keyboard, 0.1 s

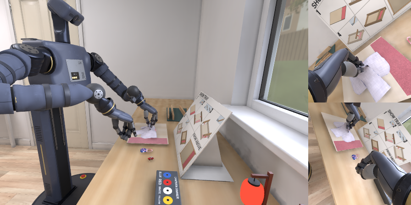R -129 296 603, 0 100 0, 81 0 59, 0, tips 15 46 122, 21 52 126, 6 49 125, -12 51 122, -28 87 110. L -16 349 866, 0 100 0, -100 0 6, 0, tips 14 -39 125, 22 -53 126, 3 -52 125, -13 -47 122, -27 -49 109. Base. Camera 408, 0 24 97, 100 -2 0

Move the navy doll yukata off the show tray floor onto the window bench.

L> a1 f2 w2
